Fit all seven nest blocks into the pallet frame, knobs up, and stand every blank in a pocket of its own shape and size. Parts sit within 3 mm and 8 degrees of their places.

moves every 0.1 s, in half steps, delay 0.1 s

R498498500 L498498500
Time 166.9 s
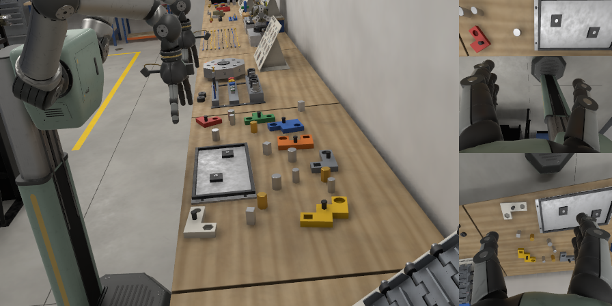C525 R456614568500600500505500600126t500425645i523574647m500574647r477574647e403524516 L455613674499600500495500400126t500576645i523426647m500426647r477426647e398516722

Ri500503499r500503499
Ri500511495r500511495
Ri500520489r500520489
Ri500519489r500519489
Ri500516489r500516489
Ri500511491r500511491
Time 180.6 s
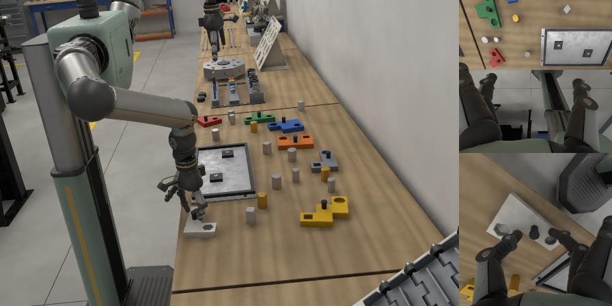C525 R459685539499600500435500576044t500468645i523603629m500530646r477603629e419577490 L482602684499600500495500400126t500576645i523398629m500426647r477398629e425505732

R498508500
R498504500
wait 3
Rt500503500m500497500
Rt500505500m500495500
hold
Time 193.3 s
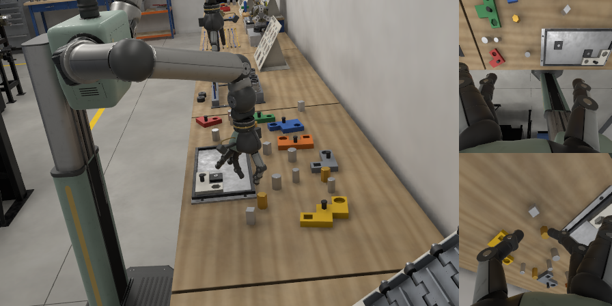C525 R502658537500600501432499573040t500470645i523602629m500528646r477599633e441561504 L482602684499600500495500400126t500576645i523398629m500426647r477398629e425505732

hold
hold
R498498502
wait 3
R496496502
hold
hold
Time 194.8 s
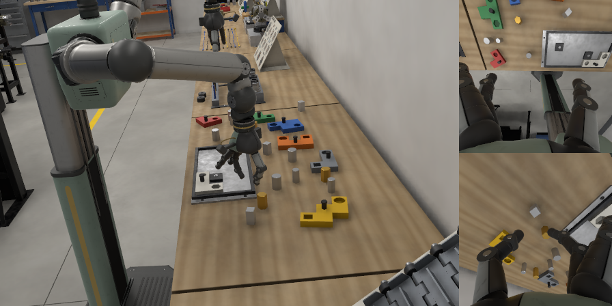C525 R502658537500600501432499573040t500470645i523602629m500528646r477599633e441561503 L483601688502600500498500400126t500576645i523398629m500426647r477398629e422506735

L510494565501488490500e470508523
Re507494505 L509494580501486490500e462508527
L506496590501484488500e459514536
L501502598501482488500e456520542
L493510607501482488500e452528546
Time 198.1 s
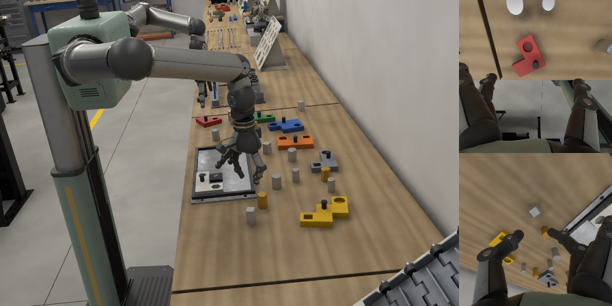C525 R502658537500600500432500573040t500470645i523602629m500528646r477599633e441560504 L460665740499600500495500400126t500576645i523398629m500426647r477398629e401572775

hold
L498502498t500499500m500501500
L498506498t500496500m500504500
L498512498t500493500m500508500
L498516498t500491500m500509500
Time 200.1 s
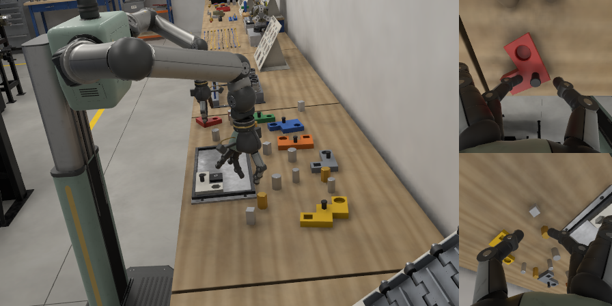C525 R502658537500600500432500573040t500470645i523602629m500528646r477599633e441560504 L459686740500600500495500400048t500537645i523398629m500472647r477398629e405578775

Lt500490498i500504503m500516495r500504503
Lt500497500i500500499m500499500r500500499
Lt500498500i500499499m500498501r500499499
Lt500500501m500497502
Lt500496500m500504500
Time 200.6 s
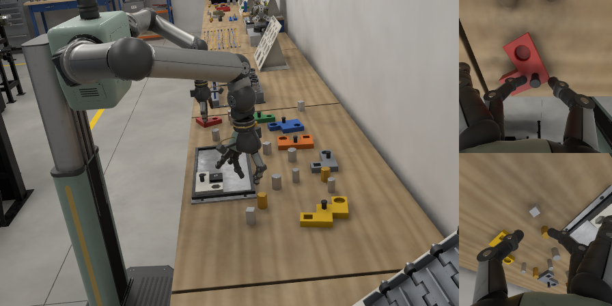C525 R502658537500600500432500573040t500470645i523602629m500528646r477599633e441560504 L459686740500600500495500400038t500531645i523398629m500476646r477398629e405578775

Lt500495500m500504500
Lt500495500m500504500
Lt500495500m500504500
Lt500495500m500504500
Lt500495500m500504500
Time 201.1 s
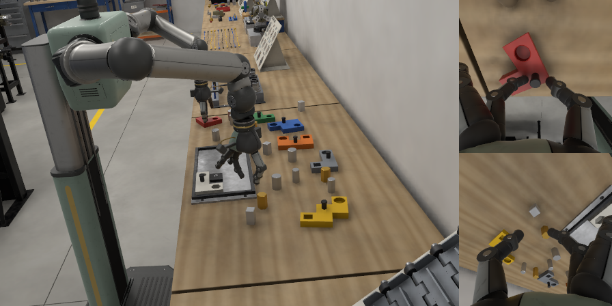C525 R502658537500600500432500573040t500470645i523602629m500528646r477599633e441560504 L459686740500600500495500400026t500525645i523398629m500482646r477398629e405578775

Lt500495500m500504500
Lt500495500m500504500
Lt500495500m500504500
Lt500495500m500499500
Lt500495500m500499500
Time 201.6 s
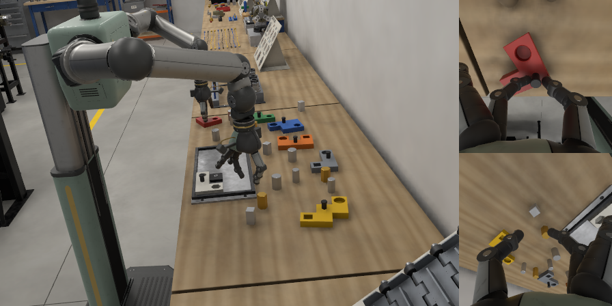C525 R502658537500600500432500573040t500470645i523602629m500528646r477599633e441560504 L459686740500600500495500400015t500519645i523398629m500486647r477398629e405578775

Lt500495500
Lt500496498m500508497
Lt500487494i500504504m500523490r500504504
Lt500479488i500506505m500534480r500506505
Lt500477487i500506505m500535478r500506505
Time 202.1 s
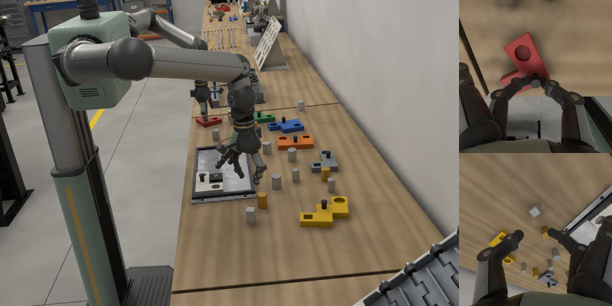C525 R502658537500600500432500573040t500470645i523602629m500528646r477599633e441560504 L459686740500600500495500400009t500514644i523400632m500488646r477400632e405578775

Lt500476487i500506505m500535478r500506505
Lt500477488i500506505m500535479r500506505
Li500507505r500507505
hold
hold
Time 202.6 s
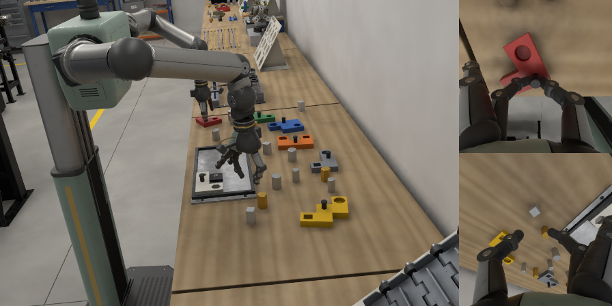C525 R502658537500600500432500573040t500470645i523602629m500528646r477599633e441560504 L459686740500600500495500400008t500514644i523411639m500488646r477411639e405578775

Li500504503r500504503
L498496498i500505503r500505503
L498494498i500503502r500503502
L498490498i500500499r500500499
L498486500i500501500r500501500
L498482500
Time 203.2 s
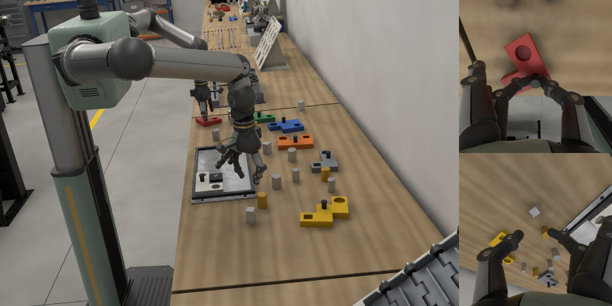C525 R502658537500600500432500573040t500470645i523602629m500528646r477599633e441560504 L459685740500600500495500400008t500514644i523414642m500488646r477414642e404578775

L498478500i500505502m500536478r500505502
L500474500
L500472500500496500500i500505502r500505502
L498472500500490500500
L500470500500484500500
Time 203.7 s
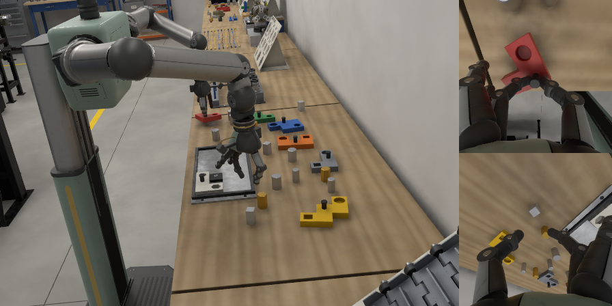C525 R502658537500600500432500573040t500470645i523602629m500528646r477599633e441560504 L459679740500600500497500400008t500513644i523420644m500488646r477420644e403575775

L502468496500478500500
L503466488502472500500
L506466479502466500500
L511472469500464500500
L515480463500464500500
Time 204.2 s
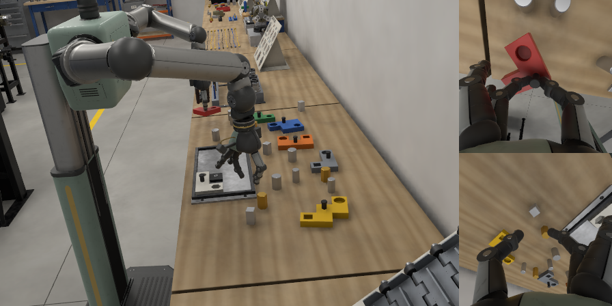C525 R502658537500600500432500573040t500470645i523602629m500528646r477599633e441560504 L461671737500600500523500403008t500513644i523421644m500488646r477421644e404576775

L519488460500464500500
L518494458500464500500
L516498456500464500500e545524490
L516498454500462500500e551514487
L518496456500462500500e551506485
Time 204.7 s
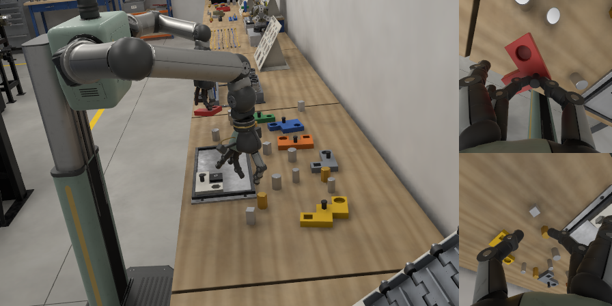C525 R502658537500600500432500573040t500470645i523602629m500528646r477599633e441560504 L466669726500600500554500416008t500513644i523421644m500488646r477421644e415582773

L516498456500464500500e553504483
L516498456502464500500e555502481
L518496456502464500500e556502479
L516496456500464500500e550498479
L514498459500464500500e546498480
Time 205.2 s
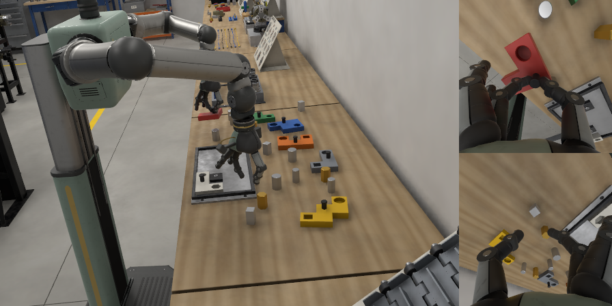C525 R502658537500600500432500573040t500470645i523602629m500528646r477599633e441560504 L472669714500600500580500440008t500513644i523421644m500488646r477421644e429582768

L512498459500462500500e546494478
L514500459500462500500e548488476
L517498460500464500500e548484474
L519496460500464500500e550478472
L516496458500464500500e550470470
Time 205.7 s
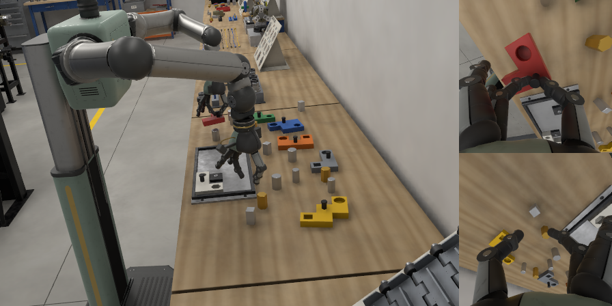C525 R502658537500600500432500573040t500470645i523602629m500528646r477599633e441560504 L477669703500600500596500471008t500513644i523421644m500488646r477421644e441578761

L514496457500462500500e549472466
Re506498503 L514496459500462500500t500478489i500501501m500536477r500501501e547470464
L515498461500464500500e545468462
L517500462500464500500e543470460
L517500462500464500500e539478462
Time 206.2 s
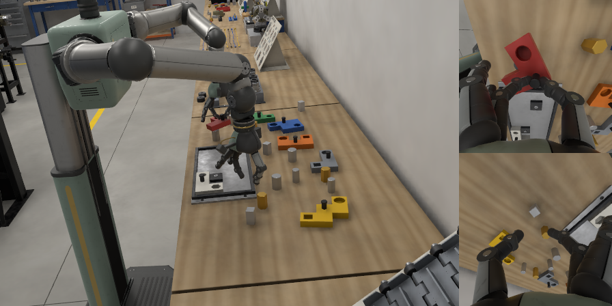C525 R502658537500600500432500573040t500470645i523602629m500528646r477599633e441561504 L481669692500600500600500505008t500513644i523422645m500488646r477422645e453570752

L517498460500462498500e537490461
L517500460500464498500e533500465
L515500461500464500500e531504465
L513496461500462500500
L515496461500464500500
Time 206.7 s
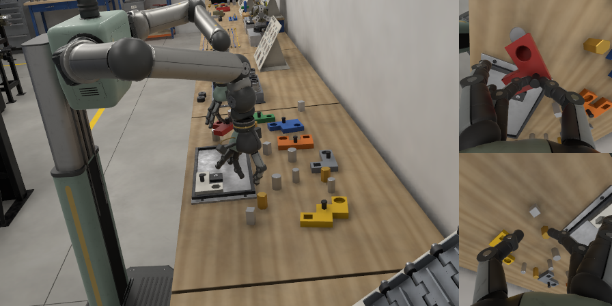C525 R502658537500600500432500573040t500470645i523602629m500528646r477599633e441561503 L486670681500600501592499540008t500513644i523422645m500488646r477422645e462570742

L517496460498464500500
L515498461498464500500e526488458
L515498461500462500500e528482455
L515498465500464500500e524494458
L513502467500464500500
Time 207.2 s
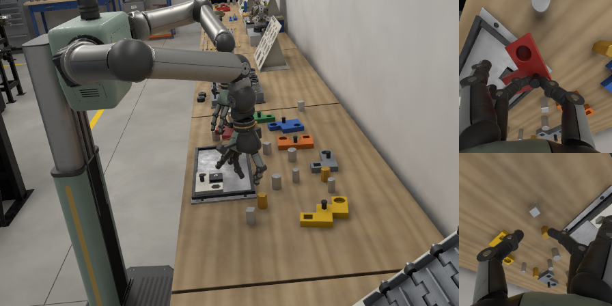C525 R502658537500600501432500573040t500470645i523602629m500528646r477599633e441560504 L491670670500600501573500569008t500513644i523422645m500488646r477422645e469568732

L513510471500466498500
R498498502 L512512475500472498500
L506518481498478500500
L503520488498484500500
L501522494
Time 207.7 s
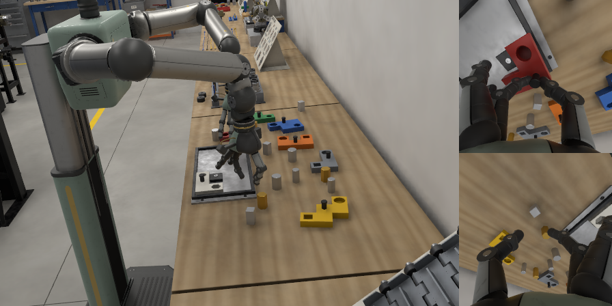C525 R502658537500600501432500573040t500470645i523602629m500528646r477599633e441560504 L495674663500600500552500586008t500513644i523422645m500488646r477422645e472572726

L500520498500496500500
L498516500
L496512500
L496510500
L498508500t500479490m500537476
